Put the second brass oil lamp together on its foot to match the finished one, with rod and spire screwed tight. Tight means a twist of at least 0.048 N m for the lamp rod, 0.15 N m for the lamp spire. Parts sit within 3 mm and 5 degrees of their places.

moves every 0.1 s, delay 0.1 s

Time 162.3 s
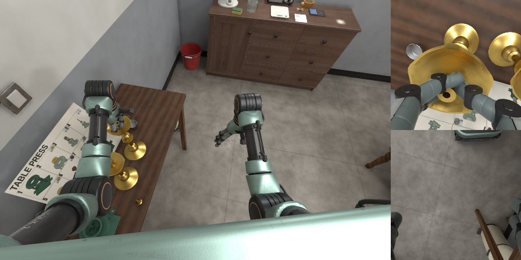C557 R544668347499600499401499490126t500425646i512574647m488574647e552625268 L420663360487599509501509400000t500506644i512501642m488477648e437616276

L501503498
L501503499
L500503499
L500503498
L500502498
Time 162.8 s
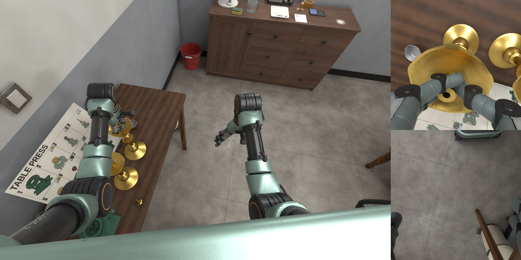C557 R544668347499600499401499490126t500425646i512574647m488574647e552625268 L420666361487599509501509400000t500506644i512501642m488477648e437617276

hold
hold
hold
L500502499
L500510499
L500516498
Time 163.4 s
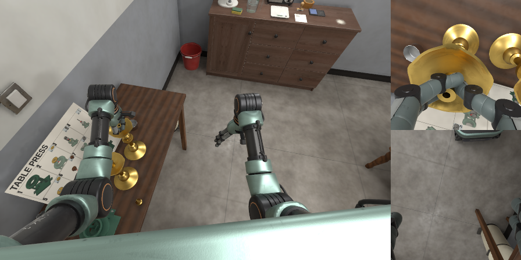C557 R544668347499600499401499490126t500425646i512574647m488574647e552625268 L420667360487599509501509400000t500506644i512501642m488477648e437617275

L500517498
L500515499
L500510499
L499505499
L499501498
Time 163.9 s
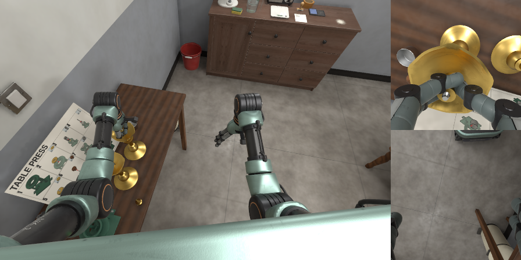C557 R544669347499600499401499490126t500425646i512574647m488574647e551625268 L420676360487599508501509400000t500506644i512501642m488477648e437617275

hold
hold
Lt500483491i500506497m500520493
L499498499t500494497i500502499m500507498
L500497500t500501500i500499500m500499500
L500495500t500502500i500498500m500498500
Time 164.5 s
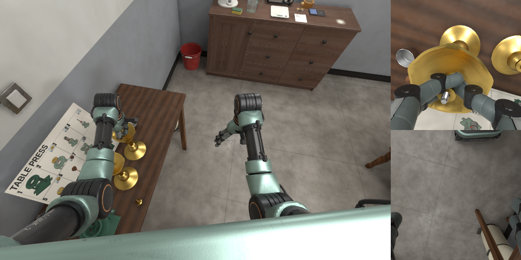C557 R544669347499600499401499490126t500425646i512574647m488574647e551625268 L420677360487599509501509400001t500506644i512500642m488476648e437617275

L500492500t500503500i500497500m500497500
L500487500500499500500t500503499i500496500m500496499
L501481503501494500500t500515501i500481503m500491499
L503476508501488500500t500522501i500470504m500488499
L506475515502479499500t500518501i500475503m500493499
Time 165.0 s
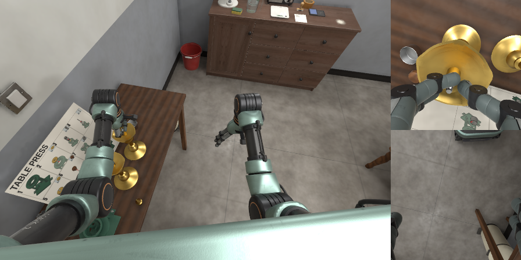C557 R544668347499600499401499490126t500425646i512574647m488574647e552625268 L420672362487599509504510401014t500513644i512494643m488471647e437617276

L508477521503470498500t500505500i500491501m500503499
L510481520504466497500t500504500i500495501m500502500
L510482515504465497500m500503500
L508484508504466497500t500503500m500503500
L507485504504465497500
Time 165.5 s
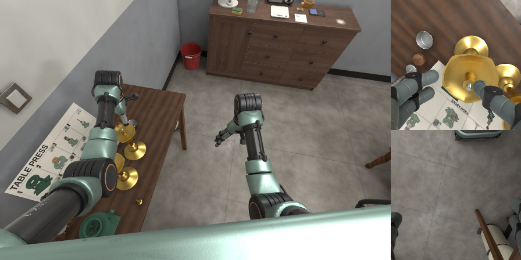C557 R544669347499600499401499490126t500425646i512574647m488574647e551625268 L424661370486599507552513416045t500530645i512471647m488466647e440609286

L506486501504465496500
L506488498504465496500i500499500m500501500
L506490495504466496500
L506491492504465495500
L506492489504465495500
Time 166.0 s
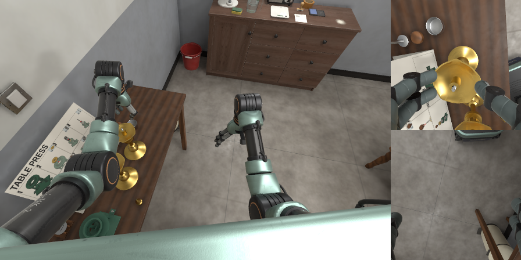C557 R544668347499600499401499490126t500425646i512574647m488574647e552625268 L427655371489599506592513463045t500531645i512470647m488469647e441607289

L506492485504465495500
L506494482504466496500
L506496479504466496500t500501500
L506498476503466495500
L506499471503465495500
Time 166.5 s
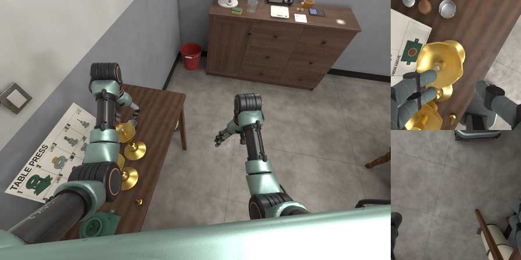C557 R544668347499600499401499490126t500425646i512574647m488574647e552625268 L431652364493599508597505524045t500532645i512469647m488469647e442612283

L506501467503465495500
L507505462503465495500i500499500m500499500
L506510455502466496500
L505516447500467496500
L505522444499472496500
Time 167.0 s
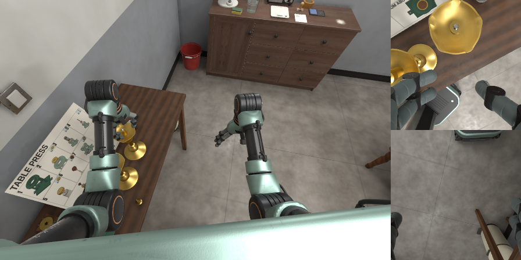C557 R544668347499600499401499490126t500425646i512574647m488574647e552625268 L434654346496599510565495576046t500532645i512469647m488469647e444622266

L504528444498476497500t500501500i500499500
L504533448498481498500
L504536451497484499500
L504538454496488499500
L503540456496491499500
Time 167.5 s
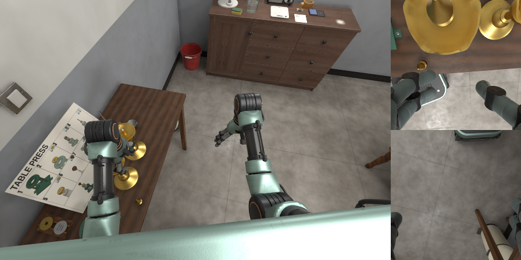C557 R544668347499600499401499490126t500425646i512574647m488574647e552625269 L436669320497600506529495596048t500533645i512468647m488469647e447629240

L502543461496493499500
L502547465496494499500
L500545472497496499500
L498539478497498500500
L498530484497499500500
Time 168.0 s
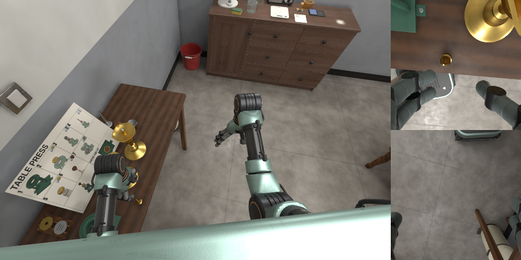C557 R544668348499600499401499490126t500425646i512574647m488574647e552625269 L437692301498600499517501599048t500533645i512468647m488468647e446629223

L499519490
L499509495500499500500
L500503497
L500499499500500500500
hold
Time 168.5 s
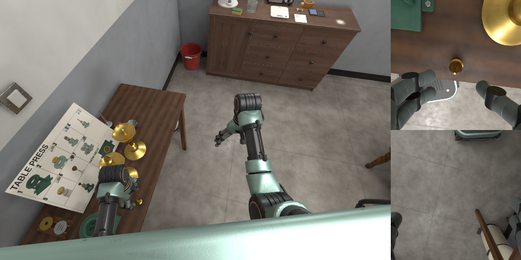C557 R544668348499600499401499490126t500425646i512574647m488574647e552625269 L437701296498600497515504599048t500533645i512468647m488468647e445629221

hold
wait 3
L500500500
hold
hold
hold
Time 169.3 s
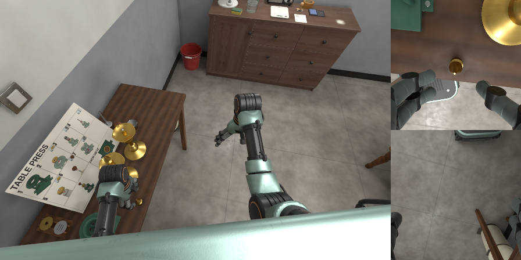C557 R544668348499600499401499490126t500425646i512574647m488574647e552625269 L437701296498600496515504599048t500533645i512468647m488468647e445629221

L501511497t500498500i500502500m500502500
L502522496t500494499i500505499m500505499
L501527497t500497500i500502500m500502500
L500526500t500492499i500506499m500506499
L500525499t500499500i500501500m500501500
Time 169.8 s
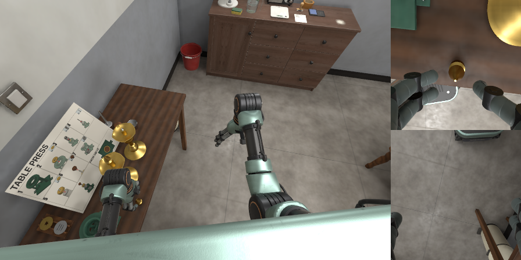C557 R544668348499600499401499490126t500425646i512574647m488574647e551625269 L437710296498600496515504599041t500529645i512471646m488471646e445629222

L501525498
L502522498t500503501
L502518499
L501513499
L500510498
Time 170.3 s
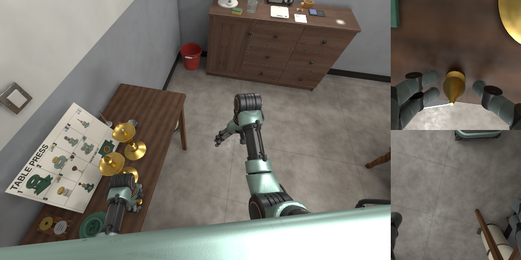C557 R544668348499600499401499490126t500425646i512574647m488574647e552625269 L437722295498600496515504599039t500529646i512472646m488473646e445629226

L499506499
hold
hold
Lt500496500i500503501m500503501
Lt500495500i500504501m500504501
Lt500495500i500505500m500504500
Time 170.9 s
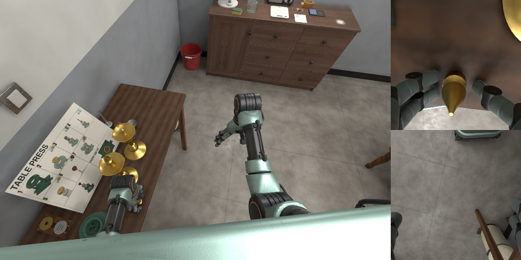C557 R544669348499600499401499490126t500425646i512574647m488574647e551625269 L437724296498600497515504599037t500527646i512473647m488474647e445629227

Lt500495500i500506500m500506500
L500500498t500495500i500506500m500506500
Lt500495500i500505500m500505500
Lt500495500i500506500m500505500
Lt500499500i500506500m500506500
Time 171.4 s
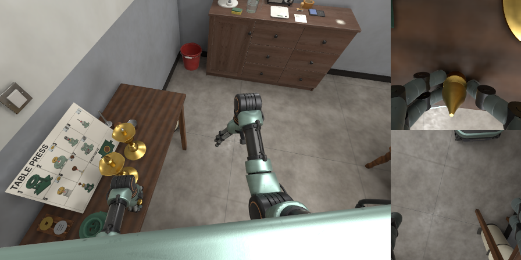C557 R544668348499600499401499490126t500425646i512574647m488574647e551625269 L437724295498600497515504599023t500521646i512481647m488481647e445629227

Li500501500
Lt500493498i500505498m500504498
L499500500t500483493i500512495m500510495
L499495500t500474488i500519492m500517492
L500489499t500473487i500520491m500518492
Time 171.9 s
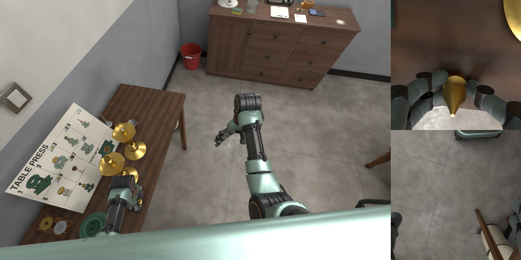C557 R544669348499600499401499490126t500425646i512574647m488574647e551625269 L437724295498600496515504599018t500519645i512483647m488485646e444629227

L501481500i500521491m500518492
L501476500
L500477500t500476488
L500482500
L499490500
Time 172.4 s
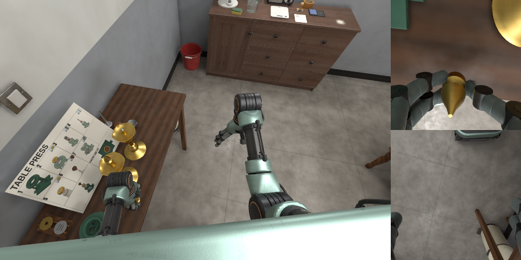C557 R544668348499600499401499490126t500425646i512574647m488574647e551625269 L437715296498600497515504599016t500517645i512483647m488485646e445629224

hold
hold
hold
L501484497501500500500
L501467495503500500500
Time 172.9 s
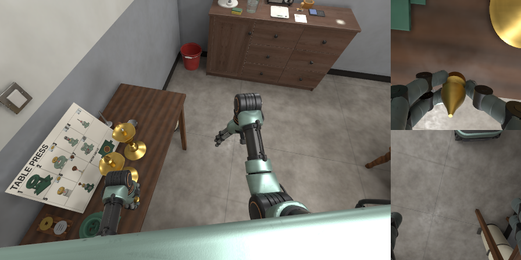C557 R544668347499600499401499490126t500425646i512574647m488574647e552625269 L437713296498600496515504599016t500517645i512483647m488485646e445629223

L501452495504499500500
L501446498504499501500
L501443506504499501500
L501443514505499501500
L501448525504499501500
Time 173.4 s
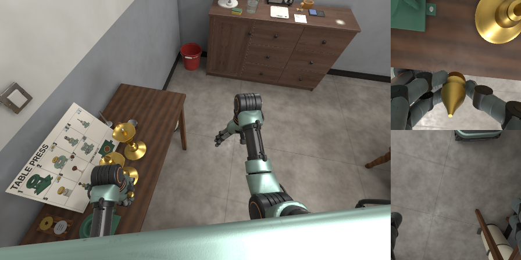C557 R544668348499600499401499490126t500425646i512574647m488574647e552625269 L437687297497600504514496599016t500517645i512483647m488485646e447628216

L501453534503499501500
L500458541503499501500
L499461545503498501500
L499470548
L497476550
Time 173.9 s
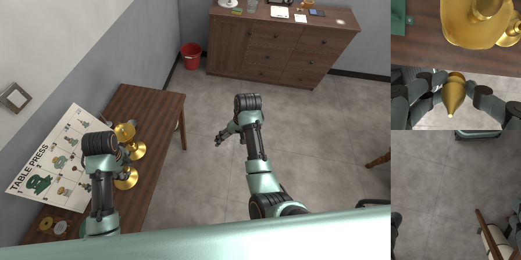C557 R544669347499600499401499490126t500425646i512574647m488574647e551625269 L437665316496599510511491599016t500517645i512483647m488485646e449629233

L494479554500499500500
L492483553
L490486554500499500500
L489489555499499500500
L486496553497499500500
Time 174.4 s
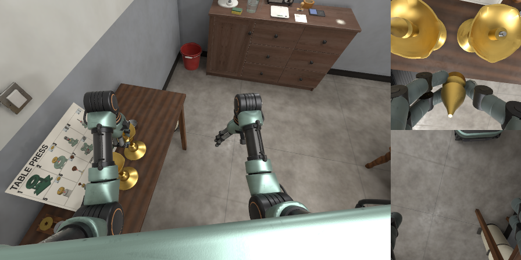C557 R544668347499600499401499490126t500425646i512574647m488574647e552625268 L433657344496600508510492599016t500517645i512483647m488485646e444624262

L484502550496499500500
L481511537496500499500
L477519523495500499500
L479520508496500499500
L484514499497500500500
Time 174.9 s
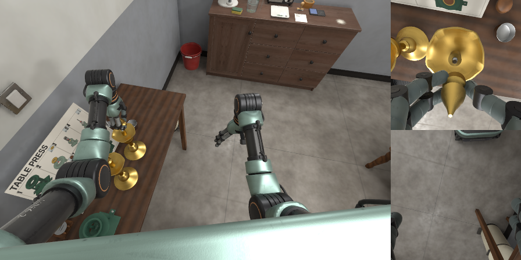C557 R544669347499600499401499490126t500425646i512574647m488574647e552625268 L423662364497600499509502600016t500517645i512483647m488485646e435610285

L491508495499500500500
L496502495
hold
hold
hold
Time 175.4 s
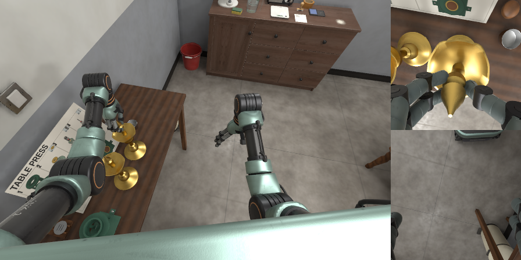C557 R544668347499600499401499490126t500425646i512574647m488574647e552625268 L420666363497600497509503600016t500517645i512483646m488485646e432608286

L501499499
L500501499
L500503499
L500504500
L501504500
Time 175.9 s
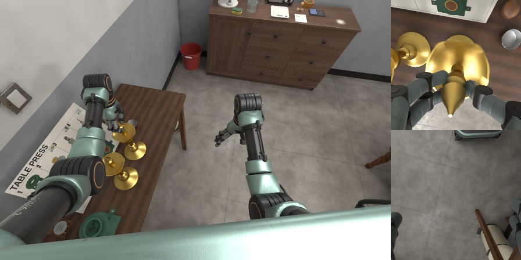C557 R544668347499600499401499490126t500425646i512574647m488574647e552625268 L420667363497600497509503600016t500517645i512483647m488485646e432608286

L500503500
L500503500
L500503499
L500503499
L500505498
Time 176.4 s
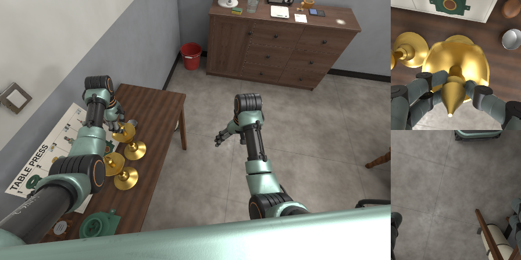C557 R544668347499600499401499490126t500425646i512574647m488574647e552625268 L420669364497600497509503600016t500517645i512483647m488485646e432607287

L500504499
L500498499
hold
hold
hold
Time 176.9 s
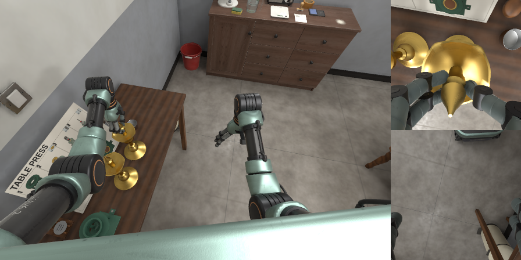C557 R544669347499600499401499490126t500425646i512574647m488574647e552625268 L420670364497600497509503600016t500517644i512483646m488485646e432607287

Lt500477489i500522490
hold
L500499499501502500500
L500499499501520501500
L501500498500542501500
L501500497500555501500
